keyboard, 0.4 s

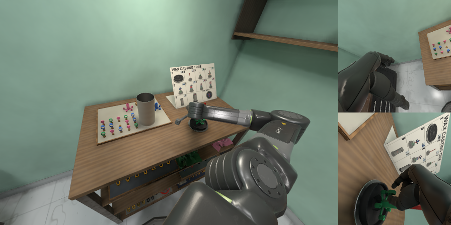R 193 461 535, 52 81 27, -33 -10 94, 9, tips 14 30 124, 15 63 126, 6 44 70, -10 41 61, -21 41 55. L -282 21 90, 0 100 -1, 75 0 -66, 96, tips 15 12 123, 21 -106 124, 4 -106 125, -13 -107 122, -28 -104 102. Head -49 37. Camera 531, 4 64 77, 100 -6 0

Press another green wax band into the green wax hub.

R> x4 thumb 0 3 0 index 0 -9 0 middle 0 -1 3 ring 0 0 3 little 0 -2 4
